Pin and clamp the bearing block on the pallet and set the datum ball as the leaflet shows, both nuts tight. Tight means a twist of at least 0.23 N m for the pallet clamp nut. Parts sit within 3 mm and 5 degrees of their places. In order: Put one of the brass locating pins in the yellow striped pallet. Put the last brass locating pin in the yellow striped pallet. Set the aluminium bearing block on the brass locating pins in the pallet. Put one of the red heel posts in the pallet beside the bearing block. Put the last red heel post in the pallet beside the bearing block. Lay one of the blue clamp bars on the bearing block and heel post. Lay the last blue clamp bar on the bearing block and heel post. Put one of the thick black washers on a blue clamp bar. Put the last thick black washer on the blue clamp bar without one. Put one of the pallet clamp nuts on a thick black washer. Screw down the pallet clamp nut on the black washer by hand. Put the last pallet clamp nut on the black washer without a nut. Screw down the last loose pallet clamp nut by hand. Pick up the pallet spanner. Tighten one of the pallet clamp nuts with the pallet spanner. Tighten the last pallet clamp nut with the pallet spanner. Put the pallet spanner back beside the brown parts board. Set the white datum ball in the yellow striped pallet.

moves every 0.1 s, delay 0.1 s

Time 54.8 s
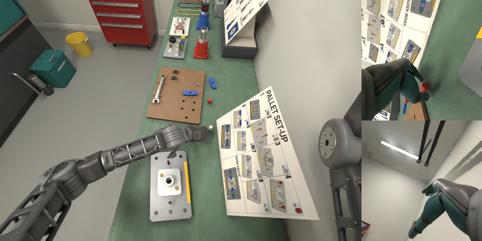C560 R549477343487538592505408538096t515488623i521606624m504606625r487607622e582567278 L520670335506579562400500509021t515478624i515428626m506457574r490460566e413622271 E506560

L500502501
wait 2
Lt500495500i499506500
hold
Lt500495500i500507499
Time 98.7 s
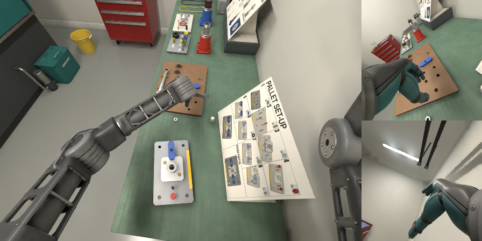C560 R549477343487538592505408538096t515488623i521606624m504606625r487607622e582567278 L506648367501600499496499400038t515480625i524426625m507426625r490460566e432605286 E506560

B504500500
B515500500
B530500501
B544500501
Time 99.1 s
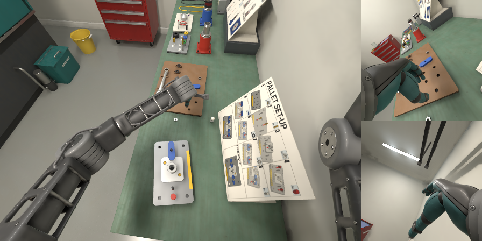C560 R549477343487538592505408539096t515488623i521606624m504606625r487607622e582567280 L506649366501600499496499400038t515480625i524426625m507426625r490460566e432605289 E506560

B554499501
B559499501
B559499501
B553499501
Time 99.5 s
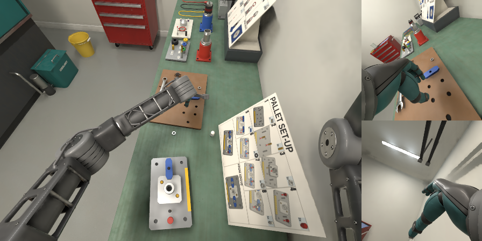C560 R549477343487537592505408538096t515488623i521606624m504606625r487607622e582567281 L506648367501600500496500400038t515480625i524426625m507426625r490460566e433605289 E506560

B543499501
B529500501
B513500500
hold
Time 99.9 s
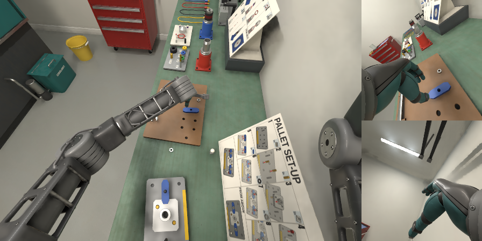C560 R549477343487537592505408538096t515488623i521606624m504606625r487607622e582567277 L506648367501600500496500400038t515480625i524426625m507426625r490460566e432605286 E506560

hold
hold
hold
hold
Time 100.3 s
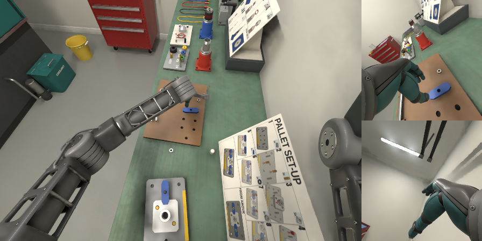C560 R549477343487538592505408538096t515488623i521606624m504606625r487607622e582567278 L506648367501600500496500400038t515480625i524426625m507426625r490460566e432605286 E506560

hold
hold
L506509499t500502500i500498500m500498500
L512519497
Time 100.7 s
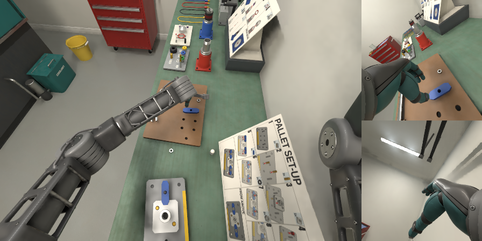C560 R549477343487538592505408538096t515488623i521606624m504606625r487607622e582567278 L506649367501600500496500400038t515480625i524426625m507426625r490460566e433605286 E506560

L515528496
L513529497
L508527498
L503523499
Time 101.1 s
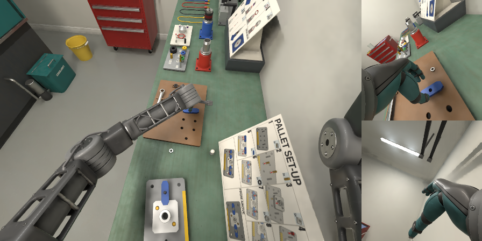C560 R549477343487538592505408538096t515488623i521606624m504606625r487607622e582567278 L512660366501600499496499400042t515481625i524424625m507424625r490460566e439609284 E506560

L500518499
L500513500
hold
hold
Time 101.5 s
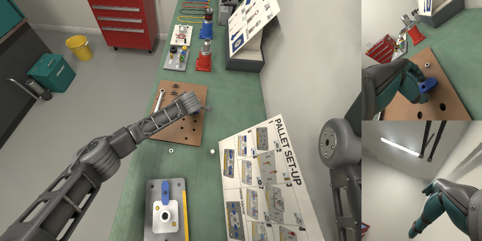C560 R549477343487538592505408538096t515488623i521606624m504606625r487607622e582567278 L512667365501600499496499400042t515481625i524424625m507424625r490460566e440611283 E506560

L499500500
hold
hold
hold
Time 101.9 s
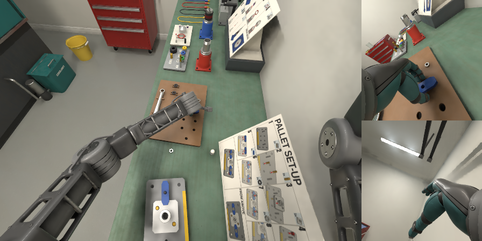C560 R549477343487538592505408538096t515488623i521606624m504606625r487607622e582567278 L512667365501600500496500400042t515481625i524424625m507424625r490460566e440611283 E506560

Lt500494500i500505500m500505500
hold
Lt500494500i500505500m500505500
Lt500495500i500505500m500505500
Lt500495500i500505500m500505500
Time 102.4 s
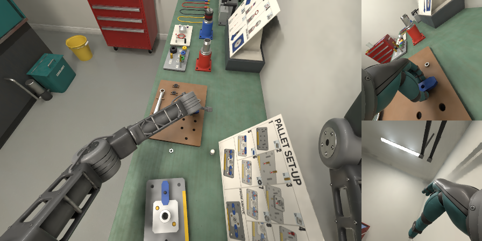C560 R549477343487538592505408538096t515488623i521606624m504606625r487607622e582567278 L512667365501600500496500400029t515474625i524431625m507431625r490460566e440611283 E506560

Lt500495500i500506500m500505500
Lt500499500i500501500m500501500
Lt501493498i499503499m500503499
Lt501487496i499506498m499505497r500500497
Lt502483495i499508498m499508497
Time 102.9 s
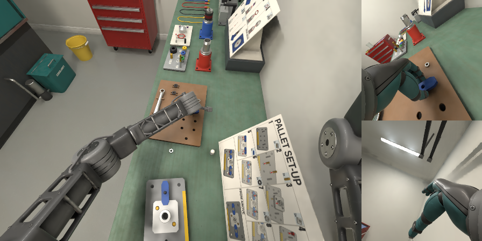C560 R549477343487538592505408538096t515488623i521606624m504606625r487607622e582567278 L512667365501600499496500400024t515472625i524433625m507433625r490460565e440611283 E506560

Lr500500497
Li499508498r500500497
hold
Lr500500497
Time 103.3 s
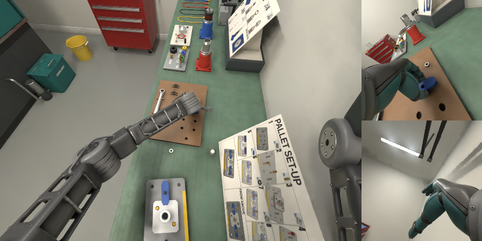C560 R549477343487538592505408538096t515488623i521606624m504606625r487607622e582567278 L512667365501600500496500400023t515472624i524434625m506434625r490460561e440611283 E506560

hold
L500498500r500499497
L500496500
L500492500
L501488501t501484495r500499499
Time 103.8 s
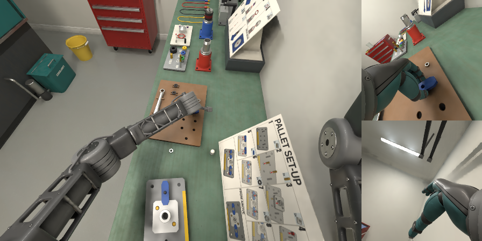C560 R549477343487538592505408538096t515488623i521606624m504606625r487607622e582567278 L512666365501600499496499400023t515472624i524434625m506434625r490459557e440610283 E506560

L500484499500502500500
L499480496500503501500e490493504
L497477490500507501500m500508497r500499499
L495476481500512500500
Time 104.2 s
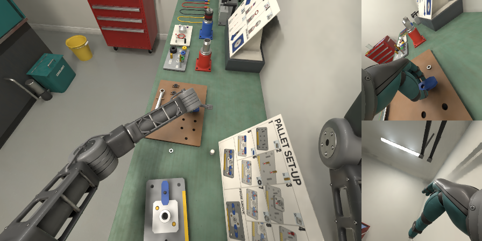C560 R549477343487538592505408538096t515488623i521606624m504606625r487607622e582567278 L512659364500600500493500400023t515472624i524434625m506433625r490458557e435608285 E506560

L493478475500516500500
L492482472500517500500
L493485472499518500500
L493488472499518500500
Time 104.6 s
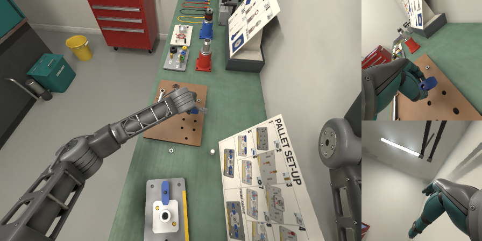C560 R549477343487538592505408538096t515488623i521606624m504606625r487607622e582567278 L509651354500600500470500404023t515472624i524434625m506433625r490457556e422609283 E506560

L493491472499518500500e471497495
L493495472499518500500
L492497473499518500500
L492499472499518500500
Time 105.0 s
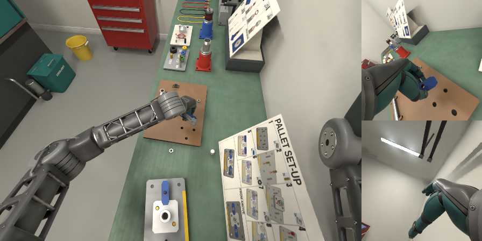C560 R549477343487538592505408538096t515488623i521606624m504606625r487607622e582567278 L506647342500600500447500415023t515472624i524434625m506433625r490457556e411608281 E506560

L493499472500518499500
L493500472500518499500
L492500473499518500500
L492500473499518500500
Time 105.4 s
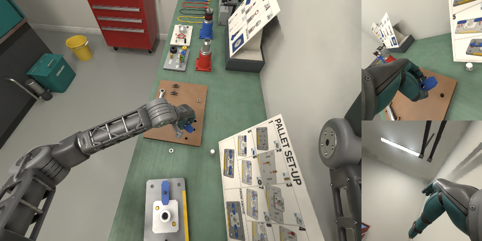C560 R549477343487538592505408538096t515488623i521606624m504606625r487607622e582567278 L503647330501600500427501432023t515472624i524434625m506433625r490457556e402608277 E506560

L493499473499518500500
L493500472500518500500
L493501472500518500500
L492501472499518500500
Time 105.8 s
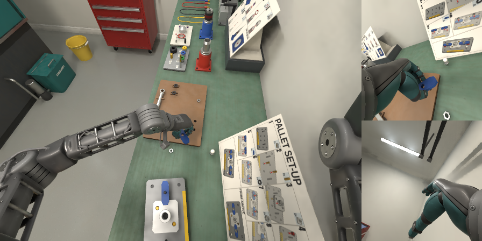C560 R549477343487538592505408538096t515488623i521606624m504606625r487607622e582567278 L500647319500600500411500454023t515472624i524434625m506433625r490457556e394607273 E506560

L492502472499518500500e486493494
L493502473500518500500
L493503473500518500500
L492504472499518500500
